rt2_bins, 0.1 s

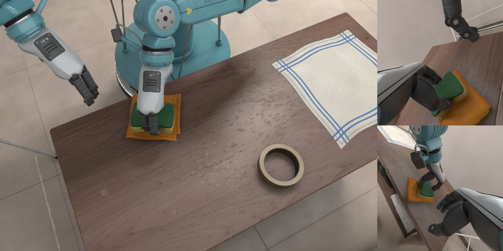R 455 -20 606, 0 0 -100, 41 91 0, 44, tips 15 18 125, 21 76 126, 4 76 125. L 439 128 535, 0 0 -100, -96 -27 0, 38, tips 16 -18 124, 21 -70 125, 4 -73 125. Camera 711 302 1099, -44 -15 -89, -32 95 0

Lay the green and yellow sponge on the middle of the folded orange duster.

0 128 128 128 128 128 128 139 128 128 128 128 128 128 128 128 128 127 128 128 128 128 128 192 128 128 128 128 128 128 128 128 128
